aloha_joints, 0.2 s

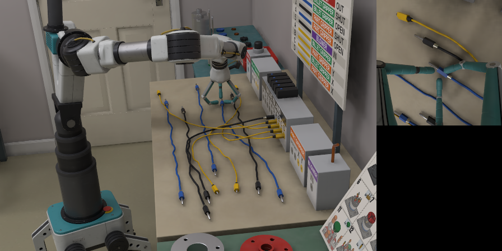R joints 115 51 -124 96 -72 55 -28, 593 -166 -7, 13 26 -96, -41 -87 -29, 24, tips 0 -18 167, 16 9 167, -16 9 167. Torso joints 251. Base. Camera -249 -1906 877, 33 83 -45, 91 -40 -6
[2.015, 0.886, -2.156, 1.676, -1.257, 0.953, -0.496, 0.14, 0.000, -0.018, 0.167, 0.016, 0.009, 0.167, -0.016, 0.009, 0.167, 0.251, 0.000, 0.000, 0.000]

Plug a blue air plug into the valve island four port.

[1.994, 0.922, -2.149, 1.706, -1.264, 0.909, -0.515, 0.14, 0.000, -0.019, 0.168, 0.016, 0.009, 0.168, -0.017, 0.009, 0.168, 0.251, 0.000, 0.000, 0.000]
